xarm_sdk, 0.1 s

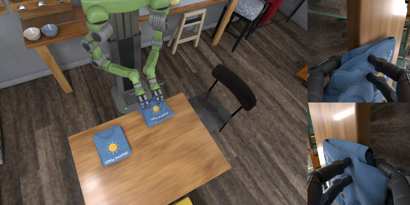R 445 -53 4, 81 0 -58, -58 0 -81, 20, tips 18 -19 147, 18 17 146, -18 16 146, -18 -19 146. L 446 72 3, 81 0 -58, 58 1 81, 28, tips 19 22 147, 18 -22 146, -18 -21 147, -18 22 147. Base. Camera 1042 -340 1205, -43 26 -86, 43 90 6
right.set_servo_cartesian([445.3, -53.4, 3.5, -125.8, -0.1, -89.7])
right.set_gripper_position(136)
right.move_thumb(18.5, -19.2, 146.6)
right.move_index(18.4, 16.9, 145.9)
right.move_middle(-18.4, 16.2, 145.9)
right.move_ring(-18.4, -18.8, 146.5)
left.set_servo_cartesian([445.7, 72.4, 2.9, 125.5, 0.2, 90.3])
left.set_gripper_position(186)
left.move_thumb(18.5, 22.1, 146.6)
left.move_index(18.4, -21.6, 146.3)
left.move_middle(-18.4, -21.5, 146.6)
left.move_ring(-18.4, 22.3, 146.8)
base.move(0.0, 0.0, 0.0)

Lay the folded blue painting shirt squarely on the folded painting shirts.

right.set_servo_cartesian([445.2, -53.7, 3.1, -125.6, 0.1, -89.7])
right.set_gripper_position(134)
right.move_thumb(18.5, -18.5, 146.5)
right.move_index(18.4, 17.4, 146.0)
right.move_middle(-18.4, 16.5, 146.0)
right.move_ring(-18.4, -17.7, 146.3)
left.set_servo_cartesian([445.7, 72.9, 3.2, 125.3, 0.0, 90.3])
left.set_gripper_position(161)
left.move_thumb(18.5, 19.1, 146.1)
left.move_index(18.4, -18.6, 145.8)
left.move_middle(-18.4, -18.5, 146.1)
left.move_ring(-18.4, 18.3, 146.3)
base.move(-0.1, 0.0, 0.0)
